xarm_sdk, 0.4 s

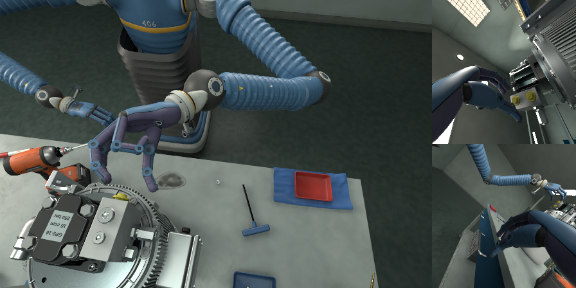R 510 -100 41, 13 60 -79, 17 77 61, 30, tips 15 19 144, 23 64 142, 6 64 142, -10 65 137. L 848 225 474, 100 3 -1, -3 94 -33, 58, tips 15 0 143, 24 -74 142, 6 -73 143, -9 -31 71. Camera 955 380 837, -46 -5 -88, -13 99 1
right.set_servo_cartesian([510.0, -99.6, 41.4, 142.1, -0.2, 167.8])
right.set_gripper_position(218)
right.move_thumb(14.6, 19.1, 144.4)
right.move_index(22.9, 63.9, 142.4)
right.move_middle(5.9, 63.8, 142.1)
right.move_ring(-10.5, 64.9, 137.3)
left.set_servo_cartesian([847.8, 224.6, 474.0, -91.1, 71.0, -89.2])
left.set_gripper_position(427)
left.move_thumb(14.8, -0.1, 143.4)
left.move_index(23.8, -73.7, 142.5)
left.move_middle(6.0, -73.2, 142.5)
left.move_ring(-8.6, -31.4, 70.8)

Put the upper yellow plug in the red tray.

right.set_servo_cartesian([509.6, -100.0, 41.7, 142.1, -0.2, 167.8])
right.set_gripper_position(217)
right.move_thumb(14.5, 18.5, 144.4)
right.move_index(22.8, 64.1, 142.4)
right.move_middle(5.9, 64.3, 142.7)
right.move_ring(-10.5, 65.2, 137.4)
left.set_servo_cartesian([848.1, 225.5, 473.7, 85.9, 80.2, 87.3])
left.set_gripper_position(266)
left.move_thumb(14.9, -14.5, 144.4)
left.move_index(23.8, -65.2, 142.5)
left.move_middle(6.0, -65.1, 142.6)
left.move_ring(-8.6, -31.4, 70.4)
